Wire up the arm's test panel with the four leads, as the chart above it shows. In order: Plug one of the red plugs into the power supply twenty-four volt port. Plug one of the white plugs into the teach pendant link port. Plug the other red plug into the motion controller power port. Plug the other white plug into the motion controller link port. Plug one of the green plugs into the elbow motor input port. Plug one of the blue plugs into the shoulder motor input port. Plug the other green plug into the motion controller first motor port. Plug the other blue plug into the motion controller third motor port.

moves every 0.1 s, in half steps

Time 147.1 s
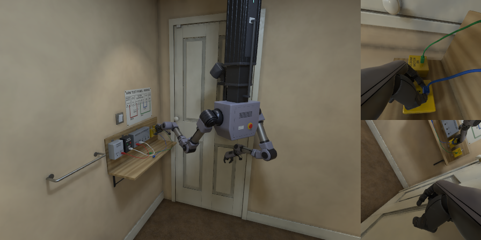C513 R616712684497590543402489517015t514525624i522567626m505543574r489540566l473538559e669649589 L437643701426564519493520402003t514467624i521443625m505455563r488457556l472460551e518644612

L489500501t506468486i497531483
L487500502t507468485i498531482
L482498503499500502500r500500499
L480498505
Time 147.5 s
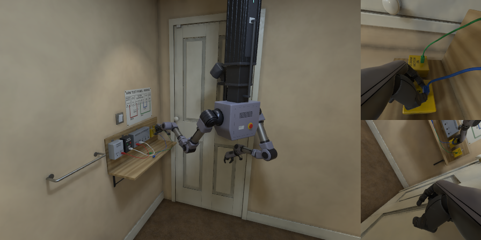C513 R616712684498590543402489517015t514525624i522567626m505543574r489540566l473538559e669649589 L436643701426564520492520402002t515466624i521443625m505455563r488457556l472460551e517644612

L477498506
L475498507
L476496505
L473494507t505468486
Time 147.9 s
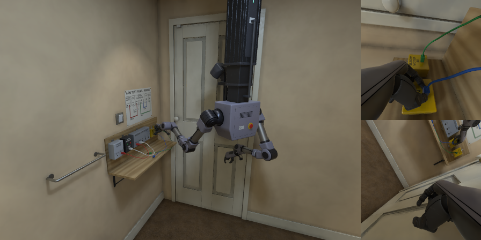C513 R617712683498590543402490517015t514525624i522567626m505543574r489540566l473538559e669649589 L435643702426564520491520402003t514468624i521445624m505455563r488457555l472460551e516643613

hold
L494496498501500502500
hold
hold
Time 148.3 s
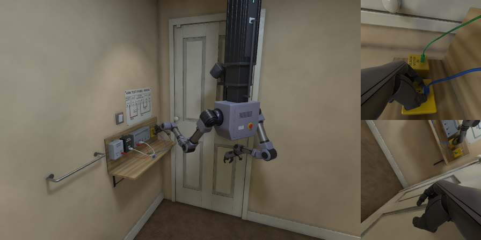C513 R616712684497590543402489517015t514525624i522567626m505543574r489540566l473538559e669649589 L435643702426564520491521403002t513468624i521445624m505455563r488457555l472460551e516643612

L492496500
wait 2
L493498496
L495498496
L497498497
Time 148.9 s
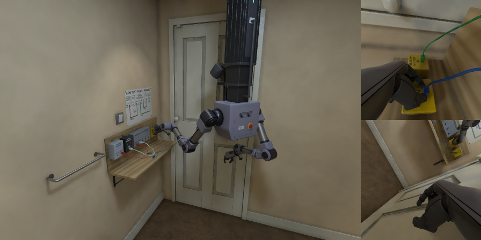C513 R616712684497590543402489517015t514525624i522567626m505543574r489540566l473538559e669649589 L435643702426564520491521403002t512467624i521445624m505455563r488457555l472460551e516643612

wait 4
L497498495
L499498496
L501498496
hold
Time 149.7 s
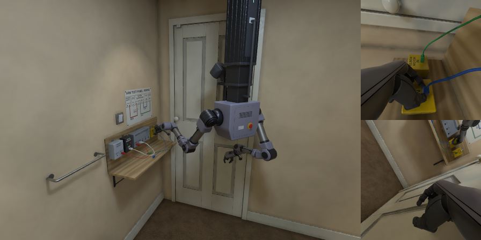C513 R615712684497590543402489517015t514525624i522567626m505543574r489540566l473538559e669649589 L435643702426564520491521403002t512467624i521444625m505455563r488457555l472460551e517644612

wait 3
Lt504484495i498516493
L497496497t501500500i500501500
Lt500501500i500499500
hold
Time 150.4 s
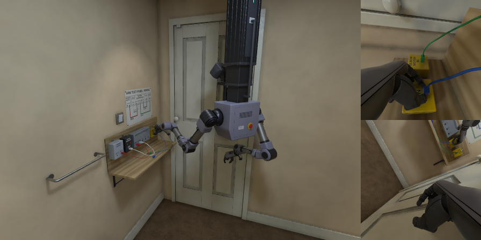C513 R616712684497590543402489517015t514525624i522567626m505543574r489540566l473538559e669649589 L435643701426564520491521403005t512468624i521441625m505455563r488457555l472460551e517644612

L496496499t500501499i500500499
L496494499t500501500
L502482494499496502500t500505500i500497500m500500501r500500501
L506468485498492501500t502507501i501492500m500501505r500502505l500501504
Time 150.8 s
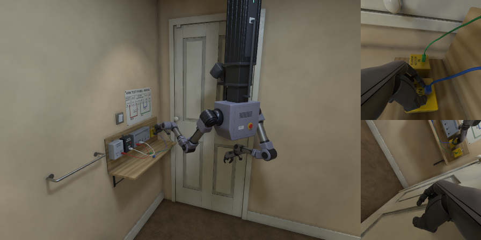C513 R615712684497590543402489517015t514525624i522567626m505543574r489540566l473538559e669649589 L435640701425563519493520402009t512471624i522439625m505456563r488457556l472460551e517644612

L513460469498486499500t502505501i501492500m500500506r500501505l501502505
L515466448499480498500i500494500m500500506r500501505l501502506
L509496428497474495500t501501500i500498500m500500506r500501505l500501504
L497528412497470495500t501500500m500501505r500501505l500501503
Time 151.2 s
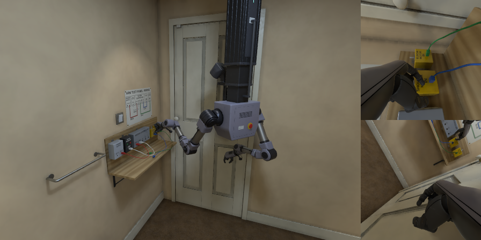C513 R615712684497590543402489517015t514525624i522567626m505543574r489540566l473538559e669649589 L438637688424565507508519402016t514475624i522432625m505456571r489459563l473462558e519646610

L489554409497470497500r500501504
L485568410497470497500m500500502l500500501
L486570414497470497500l500500501
L486570413496470499500
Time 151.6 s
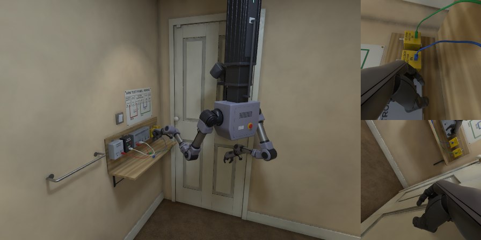C513 R615712684497590543402489517015t514525624i522567626m505543574r489540566l473538559e669649589 L435650669426567490529517406016t515475624i522432625m505457574r489460566l473463559e521652596

L489568416496470499500
L493566419496470499500
L496554436498476499500
L496540457498484501500
